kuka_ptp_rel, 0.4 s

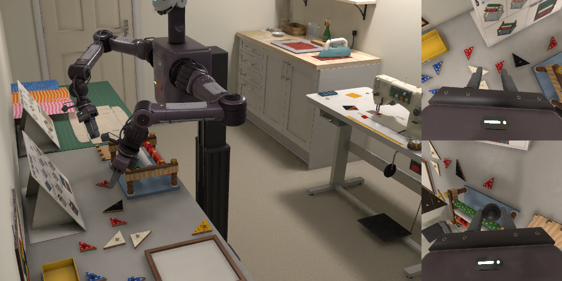R joints 98 52 -112 112 -54 22 -49, 406 -103 191, -18 47 -86, 32 -80 -50, 39. L joints 113 101 -116 121 -64 -1 -101, 417 376 213, 37 -22 -91, -51 -86 0, 42. Torso joints 801. Base. Camera 655 1797 997, -36 -84 -41, -92 38 1

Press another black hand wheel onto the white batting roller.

R: PTP_REL {A1 -5.22, A2 25.04, A3 -3.87, A4 8.66, A5 8.88, A6 12.22, A7 -9.60}
R: GRIP(29.9)
L: PTP_REL {A1 -0.03, A2 -0.15, A3 -0.05, A4 -0.17, A5 0.08, A6 0.06, A7 -0.02}
